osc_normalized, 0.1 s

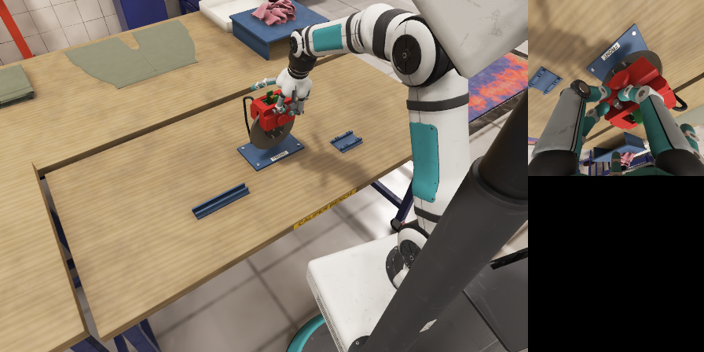R 672 67 222, 29 7 -95, 93 20 30, 157, tips 0 -26 146, 18 -6 147, 69 94 130, -69 95 130, -18 -6 147. Base. Camera -167 412 892, 64 -20 -74, -32 -95 -2

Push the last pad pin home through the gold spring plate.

[0.004, -0.002, 0.000, 0.000, 0.000, 0.000, -0.99, 0.000, 0.000, 0.000, 0.000, 0.000, 0.000, 0.000, 0.000, 0.000, 0.000, 0.000, 0.000, 0.000, 0.000, 0.000, 0.000, 0.000, 0.000]
